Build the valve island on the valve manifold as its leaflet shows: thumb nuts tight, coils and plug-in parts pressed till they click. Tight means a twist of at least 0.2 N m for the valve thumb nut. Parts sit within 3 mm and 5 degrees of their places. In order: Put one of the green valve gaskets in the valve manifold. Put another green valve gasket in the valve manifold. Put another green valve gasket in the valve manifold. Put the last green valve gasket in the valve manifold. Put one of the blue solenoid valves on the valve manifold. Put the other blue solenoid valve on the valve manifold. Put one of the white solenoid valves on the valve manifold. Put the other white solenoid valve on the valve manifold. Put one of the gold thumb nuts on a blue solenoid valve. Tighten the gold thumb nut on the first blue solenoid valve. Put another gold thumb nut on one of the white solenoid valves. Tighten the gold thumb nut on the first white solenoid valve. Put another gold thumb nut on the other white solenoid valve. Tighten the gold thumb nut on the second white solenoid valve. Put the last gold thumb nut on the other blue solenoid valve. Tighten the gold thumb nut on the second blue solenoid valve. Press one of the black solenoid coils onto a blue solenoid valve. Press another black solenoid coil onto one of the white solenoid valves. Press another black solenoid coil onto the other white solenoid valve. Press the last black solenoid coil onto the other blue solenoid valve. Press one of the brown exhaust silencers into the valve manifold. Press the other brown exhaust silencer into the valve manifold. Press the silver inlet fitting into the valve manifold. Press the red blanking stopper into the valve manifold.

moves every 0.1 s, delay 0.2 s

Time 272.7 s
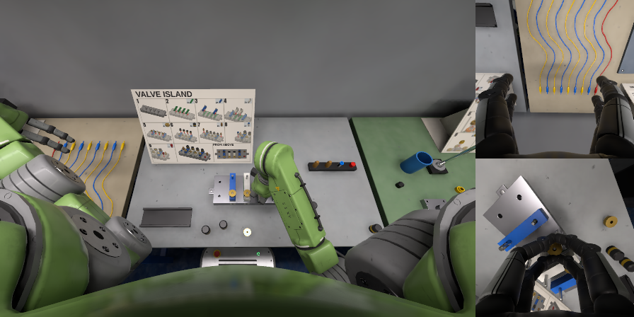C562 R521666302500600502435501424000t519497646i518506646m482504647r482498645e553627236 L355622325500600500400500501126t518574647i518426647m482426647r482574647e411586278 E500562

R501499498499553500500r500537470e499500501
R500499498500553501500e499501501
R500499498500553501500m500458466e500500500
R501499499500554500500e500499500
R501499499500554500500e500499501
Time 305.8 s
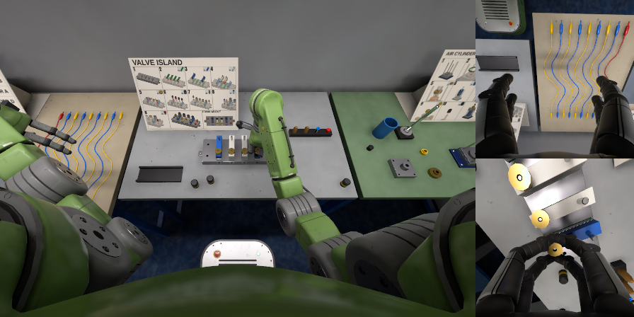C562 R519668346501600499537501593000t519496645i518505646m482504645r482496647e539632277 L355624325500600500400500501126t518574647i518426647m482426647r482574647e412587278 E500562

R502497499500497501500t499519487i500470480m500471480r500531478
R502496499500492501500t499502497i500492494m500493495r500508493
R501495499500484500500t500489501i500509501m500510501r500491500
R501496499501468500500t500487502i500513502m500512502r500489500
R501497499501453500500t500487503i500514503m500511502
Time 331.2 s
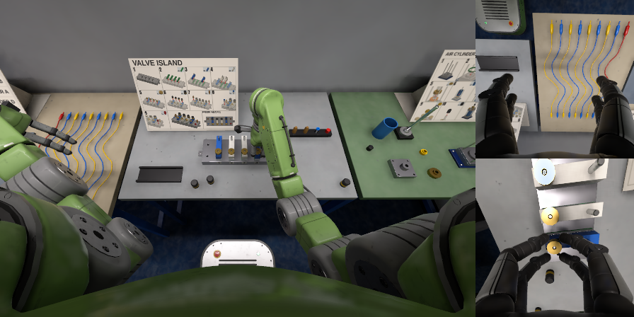C562 R519667346501600499499501600016t519484646i518516646m482516646r482484647e539631277 L355624325500600500400500501126t518574647i518426647m482426647r482574647e411587278 E500562

R501500499500445500500
R501499499500445500500r500501500
R501499499501445500500
R501500499501446500500
R501499499500446500500
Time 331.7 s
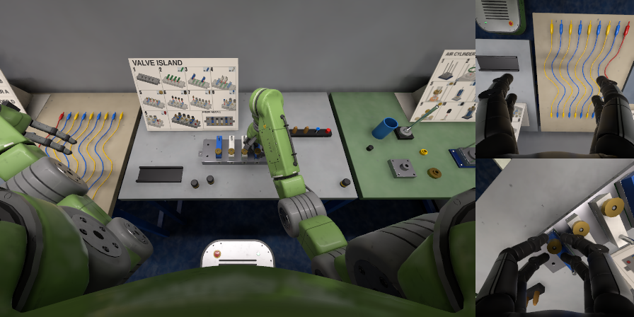C562 R519667346501600500413501550017t519484646i518516647m482517646r482483647e540627275 L355624325500600500400500501126t518574647i518426647m482426647r482574647e411587278 E500562

R501499499500446500500
R501500499500445500500
R501499499500445500500
R501499499500445500500
R501499499501446500500
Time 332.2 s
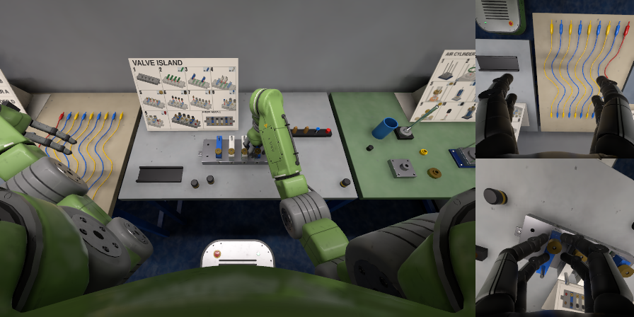C562 R519667346500600501413501450017t519484646i518516647m482517646r482483647e540623274 L355624325500600500400500501126t518574647i518426647m482426647r482574647e412587278 E500562

R501499499501446500500
R501499499500446500500
R500499499500445500500
R501500499500445500500
R501500499500445501500
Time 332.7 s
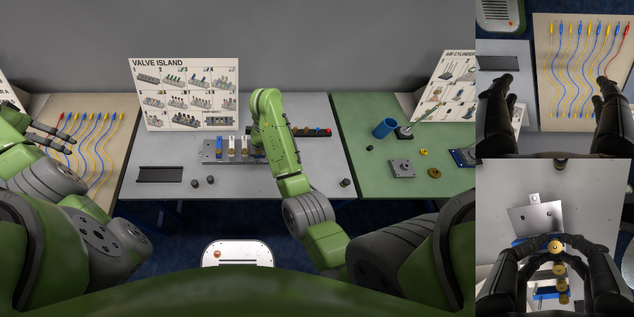C562 R519667346499600501499501400017t519484646i518516647m482517646r482483647e540619274 L355624325500600500400500501126t518574647i518426647m482426647r482574647e411587278 E500562

R501499499501446501500
R501499499501446500500
R502499499501445500500
R501499498500445500500
R501500499500446500500
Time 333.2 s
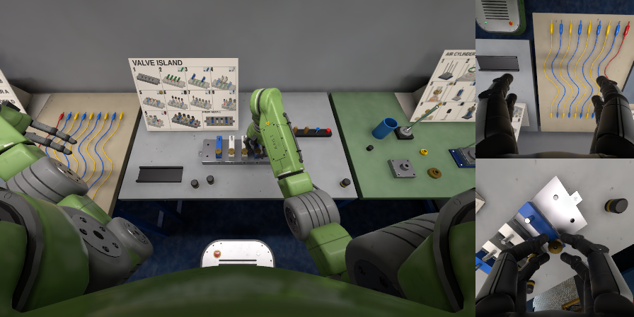C562 R519667346499600500586501448017t519484646i518516647m482517646r482483647e541614273 L355624325500600500400500501126t518574647i518426647m482426647r482574647e411587278 E500562

R501501500500445500500
R501502499500450500500
R501502498500457501500
R501501499500470501500
R501500499501486500500
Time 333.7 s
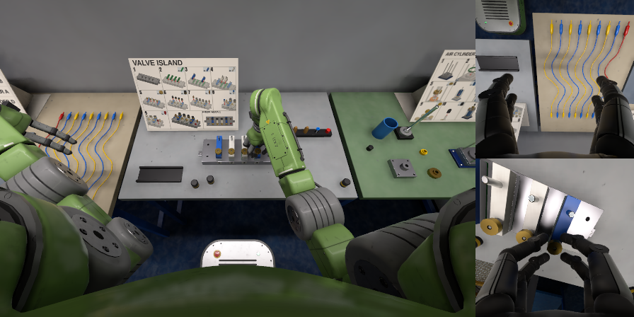C562 R519668346500600498589501545017t519484646i518516647m482517646r482483647e541610272 L355624325500600500400500501126t518574647i518426647m482426647r482574647e411587278 E500562

R501499499
hold
hold
Rt500504500i500495500m500495500r500505500
hold
Rt500504500i500494500m500495500r500505500
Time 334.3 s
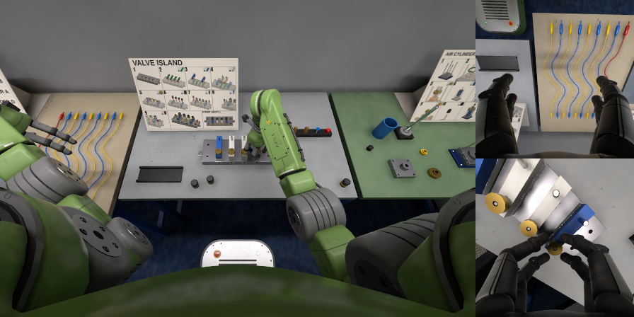C562 R519668346500600499573501568017t519484646i518516647m482517646r482483647e541609272 L355624325500600500400500501126t518574647i518426647m482426647r482574647e411587278 E500562

Rt500504500i500494500m500495500r500505500
Rt500504500i500494500m500495500r500505500
Rt500504500i500494500m500495500r500505500
Rt500504501m500495500r500506500
Rt500504500r500501499
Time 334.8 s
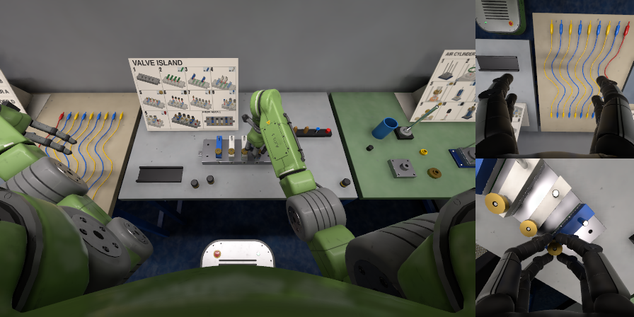C562 R519668346500600499573501568002t519490646i518508647m482510647r482490647e541609272 L355624325500600500400500501126t518574647i518426647m482426647r482574647e411587278 E500562

R501500499500502500500t500504498i500492496m500493497r500508496
R501500499500504500500t500514493i500478488m500479489r500522489
R501500499500512500500t500521488i500468480m500469481r500532481
R501499499500523500500t500522487i500467478m500468479r500533479
R501499499500534500500
